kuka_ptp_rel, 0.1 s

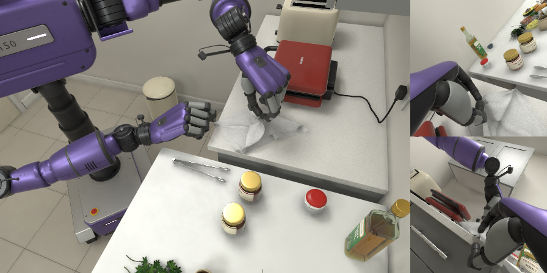R joints 55 -10 -89 83 -48 -18 97, 514 559 908, 24 81 -53, 15 51 85, 18, tips 29 51 196, 29 114 198, 11 76 130, -18 70 116, -37 68 105. L joints 122 100 -112 125 58 -61 45, 644 708 1003, 17 4 -98, -96 -22 -17, 0, tips 29 -69 196, 32 -92 197, 12 -79 110, -18 -75 98, -39 -73 89. Torso joints 416. Camera 1203 285 1754, -59 21 -78, 42 91 -7

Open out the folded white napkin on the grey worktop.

R: PTP_REL {A1 -0.17, A2 -0.33, A3 0.30, A4 -0.61, A5 -0.31, A6 0.42, A7 0.09}
R: GRIP(18.1)
